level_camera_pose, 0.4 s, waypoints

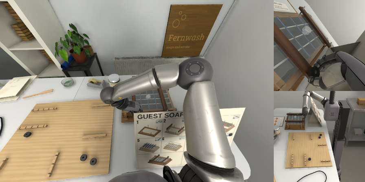R -14 461 248, 0 100 0, 100 0 9, 22, tips 13 21 105, 20 56 106, 5 55 106, -8 34 55. Base. Head -6 49. Camera 564, 0 75 66, 100 0 0
R496615312500600500600500509022t500500500i500500500m500500500r500500500 B500500500 E500500

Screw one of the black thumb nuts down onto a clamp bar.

R496615312500600500600500509004t502523492i498485495m499488496r500500497 B501499500 E500497
